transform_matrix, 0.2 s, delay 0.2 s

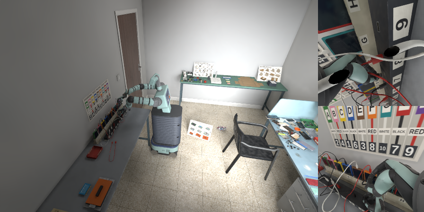R 595 253 1016, -4 71 -70, 100 6 0, 0, tips 15 33 90, 16 41 91, 5 37 54. L 612 283 846, 6 85 -52, -100 5 -3, 2, tips 11 -29 105, 16 -43 106, 3 -44 105. Base. Camera -266 1883 2147, 16 -82 -55, -98 -19 -1
right matrix: -0.043 0.998 -0.044 0.595 0.698 0.062 0.714 0.253 0.715 0.000 -0.699 1.016; gripper: 0.000; thumb: 0.015 0.033 0.090; index: 0.016 0.041 0.091; middle: 0.005 0.037 0.054
left matrix: -0.002 -0.998 0.058 0.612 -0.523 0.050 0.851 0.283 -0.853 -0.029 -0.522 0.846; gripper: 0.002; thumb: 0.011 -0.029 0.105; index: 0.016 -0.043 0.106; middle: 0.003 -0.044 0.105
base: 0.000 0.000 0.000

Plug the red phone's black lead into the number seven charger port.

right matrix: -0.043 0.998 -0.044 0.595 0.697 0.062 0.715 0.253 0.716 0.001 -0.698 1.015; thumb: 0.016 0.036 0.089; index: 0.017 0.038 0.089; middle: 0.005 0.037 0.055
left matrix: 0.022 -0.994 0.109 0.610 -0.528 0.081 0.846 0.283 -0.849 -0.076 -0.523 0.838; gripper: 0.000; thumb: 0.015 -0.056 0.094; index: 0.016 -0.025 0.098; middle: 0.004 -0.035 0.101
